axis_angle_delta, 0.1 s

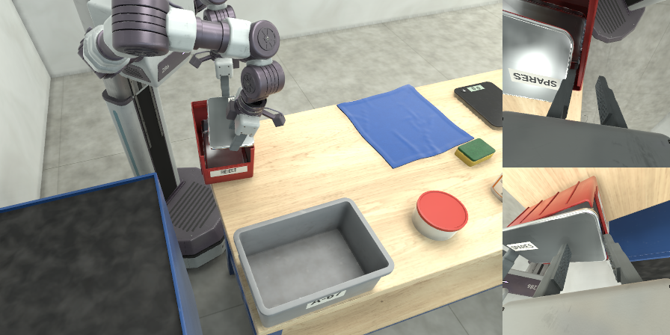R 444 -195 155, -37 3 -93, 49 -84 -22, 57. L 317 -20 140, 0 1 -100, -57 82 1, 35. Camera 794 -774 804, -30 59 -75, 89 46 0

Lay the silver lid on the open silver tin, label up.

right position: -1.7 -0.3 0.1; rotation: 0.16 0.20 0.97 4.7; gripper: 5.6
left position: -2.6 -1.9 0.1; rotation: -0.22 0.00 0.97 4.6; gripper: 3.6
